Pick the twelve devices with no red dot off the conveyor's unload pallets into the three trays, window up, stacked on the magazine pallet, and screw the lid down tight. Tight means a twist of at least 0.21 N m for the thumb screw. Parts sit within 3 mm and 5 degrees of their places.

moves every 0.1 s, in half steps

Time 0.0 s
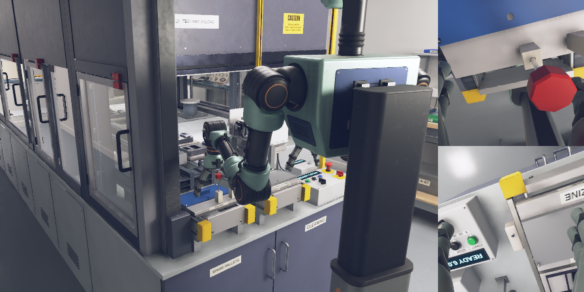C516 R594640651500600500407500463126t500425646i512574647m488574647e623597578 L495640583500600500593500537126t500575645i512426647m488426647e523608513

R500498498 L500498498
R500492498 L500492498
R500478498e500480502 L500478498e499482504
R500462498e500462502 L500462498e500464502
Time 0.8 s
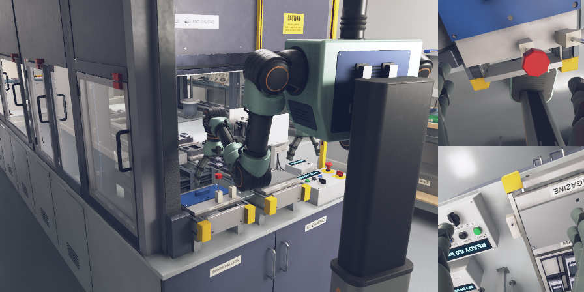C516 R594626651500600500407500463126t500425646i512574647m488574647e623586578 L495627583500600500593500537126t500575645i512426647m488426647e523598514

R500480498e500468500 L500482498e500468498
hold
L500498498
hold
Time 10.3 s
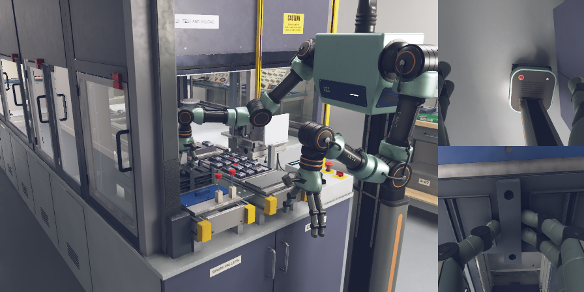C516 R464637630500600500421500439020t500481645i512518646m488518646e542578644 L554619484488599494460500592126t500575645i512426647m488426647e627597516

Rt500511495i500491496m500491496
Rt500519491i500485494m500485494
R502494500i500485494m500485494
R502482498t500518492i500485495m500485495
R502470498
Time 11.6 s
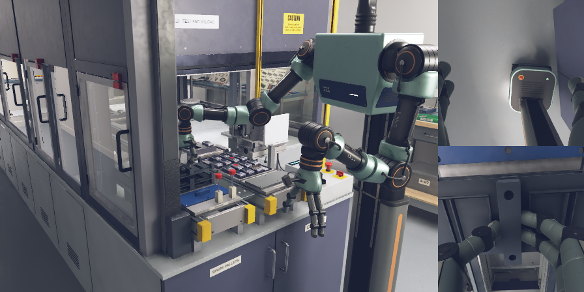C516 R463633630500600500421500439016t500483644i512516646m488516646e542577645 L554619484488599494460500592126t500575645i512426647m488426647e627597516

R502496498 B497499500
B488497500
B474493500
B461490499
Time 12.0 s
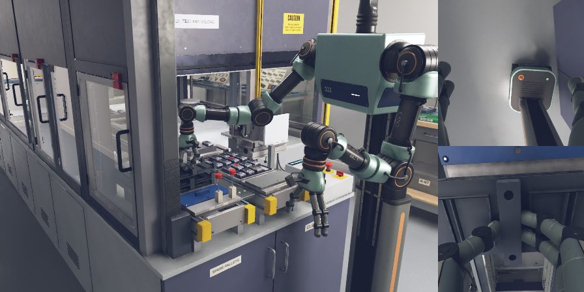C516 R468634633501600501421501439016t500483644i512516646m488516646e546577648 L559620487489599495460500592126t500575645i512426647m488426647e631597519

B451487499
B443485499
B439484499
B439484498
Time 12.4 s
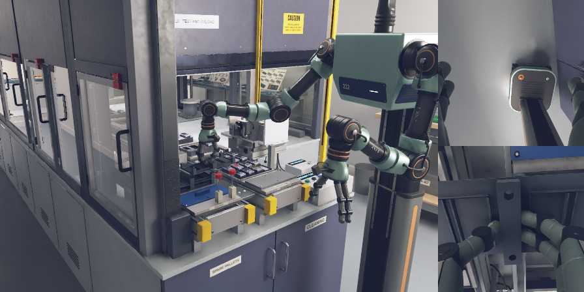C516 R490633651500600500421500439016t500483644i512516646m488516646e566577663 L581619504488599494460500592126t500575645i512426647m488426647e650597534

B444485498
B450486499
B459489499
R501498496500500500500 B470492499
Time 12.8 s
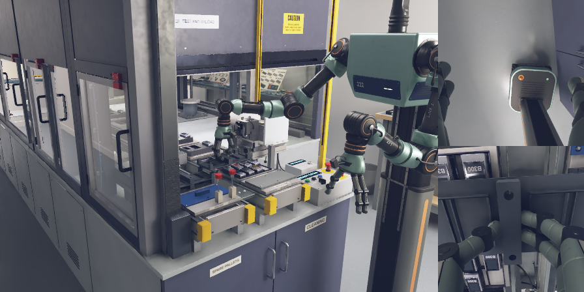C516 R506633664500600500421500439016t500483644i512516646m488516646e583577676 L596619517488599494461501592126t500575645i512426647m488426647e667596547

B484496500
hold
hold
hold
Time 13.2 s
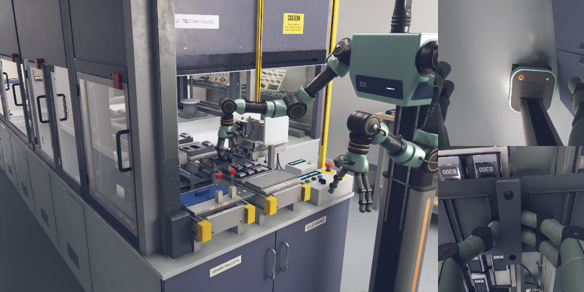C516 R508633665500600500421500439016t500483644i512516646m488516646e587577679 L598620518488599495461500592126t500575645i512426647m488426647e671596549

hold
hold
hold
hold
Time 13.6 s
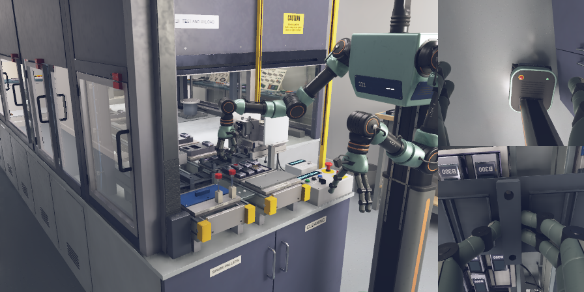C516 R508633665500600500421500439016t500483644i512516646m488516646e587577679 L598619518488599494461500592126t500575645i512426647m488426647e671597550

hold
hold
hold
R527496492
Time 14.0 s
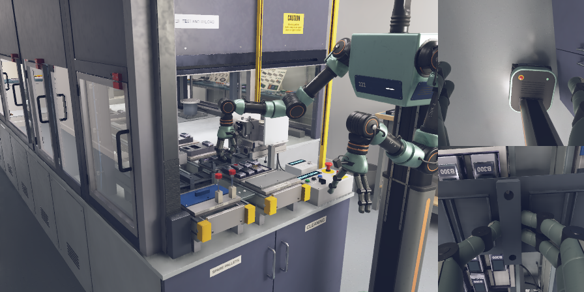C516 R508633665500600500421500439016t500483644i512516646m488516646e587577679 L597620518488599495461500592126t500575645i512426647m488426647e670597550

R555496484
R580500475500500502500
R596502466
R601506463
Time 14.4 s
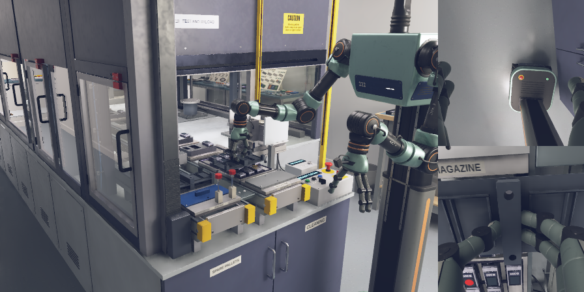C516 R525634659499600500421499439016t500483644i512516646m488516646e599584684 L598619518488599494461500592126t500575645i512426647m488426647e671597550

R601512461
R599520463498500500500
R596524464
R596526464498498502500
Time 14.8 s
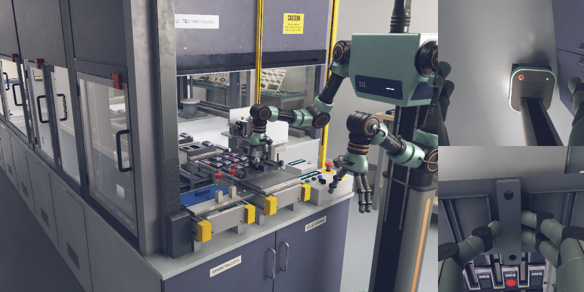C516 R545639651498600499421498439016t500483644i512516646m488516646e616590686 L598619518488599495461500592126t500575645i512426647m488426647e670597549

R590526467
R574524474500500500500
R551520481
R525512489
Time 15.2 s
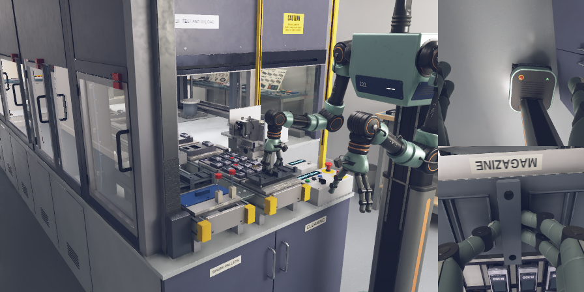C516 R559644646498600499421498439016t500483644i512516646m488516646e630594682 L598619518488599495461500592126t500575645i512426647m488426647e670596550

R509506498
hold
hold
hold
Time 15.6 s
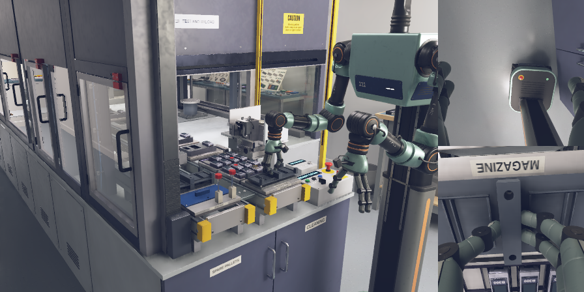C516 R559644646498600499421498439016t500483644i512516646m488516646e631594682 L598619518488599495461500592126t500575645i512426647m488426647e670596549

hold
hold
hold
hold
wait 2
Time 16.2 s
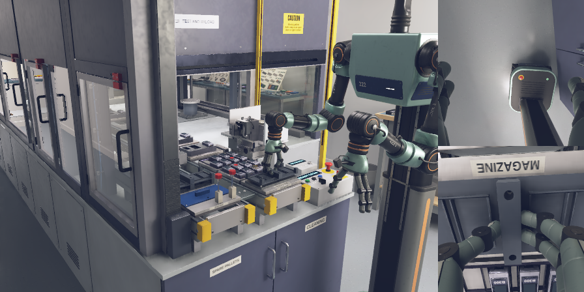C516 R559644646498600499421498439016t500483644i512516646m488516646e631594682 L598619518488599495461500592126t500575645i512426647m488426647e670596550

R499502504
R496508507
R499514506500500502500
R500516502
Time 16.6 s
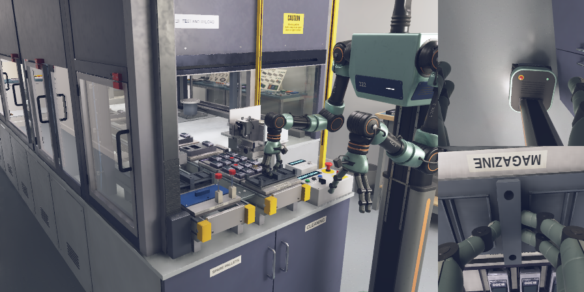C516 R558647647498600499421497439016t500483644i512516646m488516646e631594683 L598619518488599495461500592126t500575645i512426647m488426647e670596549

R504510499
R502502498
R502500500
hold
Rt500513495i500488496m500488496
Rt500505499i500496499m500496499
R502498500t500499500i500501500m500501500
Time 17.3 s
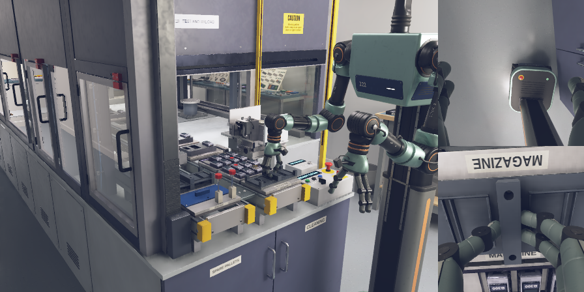C516 R558648647497600499421497439018t500482645i512517646m488517646e632594682 L598619518488599495461500592126t500575645i512426647m488426647e670596549

Rt500498500i500502500m500502500
R502498500t500497500i500503500m500503500
R502496500t500496500i500504500m500504500
R502490500t500492500i500508500m500508500
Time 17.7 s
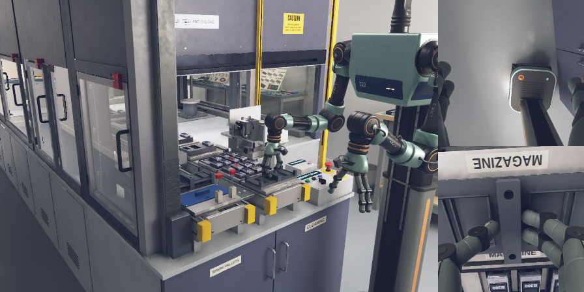C516 R558647647497600499421497439025t500478645i512521646m488521646e632594682 L598619518488599495461500592126t500575645i512426647m488426647e670597549

R498470502
R487454505t500496501
R453462518500500498500t500498501
R419480531
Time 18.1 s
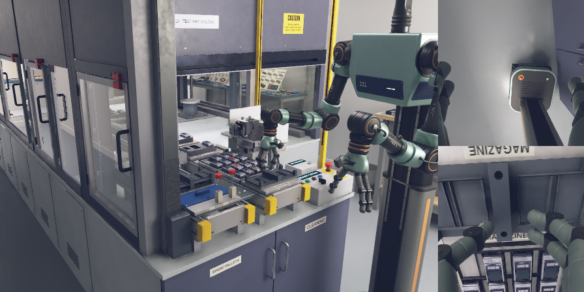C516 R552640650498600499421498439037t500472646i512526646m488526646e626593685 L598619518488599495461500592126t500575645i512426647m488426647e670596549

R401494539500500498500
R397500540
R401506537
R408510535502500500500
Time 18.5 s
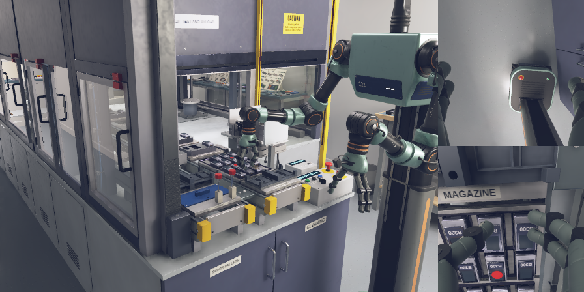C516 R530641658499600499421499439038t500472646i512527646m488527646e607588685 L598619518488599494461500592126t500575645i512426647m488426647e670597549

R435522524
R462530514
R487522505
R500506502
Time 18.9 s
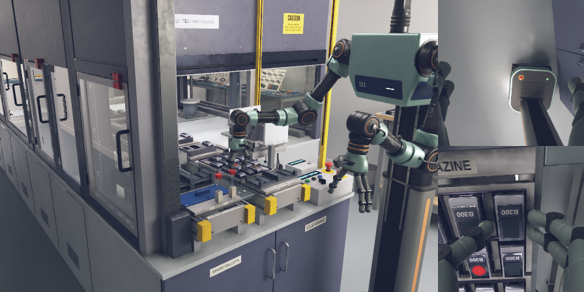C516 R522646660500600500421500439038t500472646i512527646m488527646e600585681 L598619518488599495461500592126t500575645i512426647m488426647e671597550

R504498501500500500500
hold
hold
R502518498
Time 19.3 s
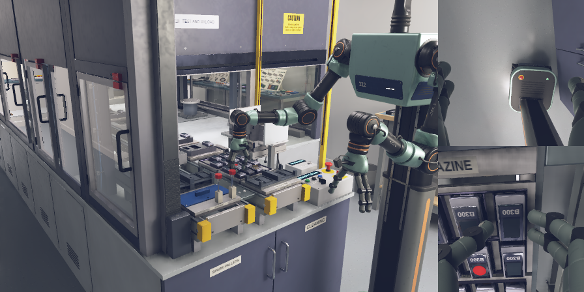C516 R522646661500600500421500439038t500472646i512527646m488527646e599585681 L598619518488599495461500592126t500575645i512426647m488426647e671597550

R502534498
R502526498
R502508498
hold
Rt500499500
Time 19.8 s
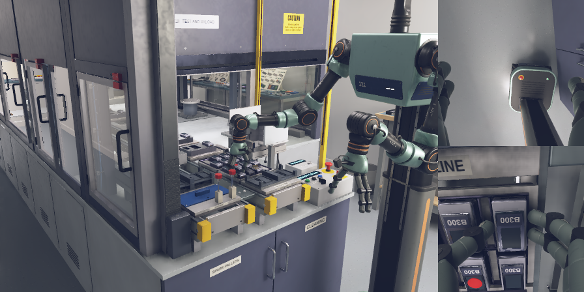C516 R522651660500600500421500439037t500473645i512527646m488527646e600586679 L598619518488599495461500592126t500575645i512426647m488426647e671597550

Rt500504500i500496500m500496500
Rt500505500m500495500
Rt500505500i500495500
Rt500503499i500498499m500498499
Rt500509497i500493498m500493498
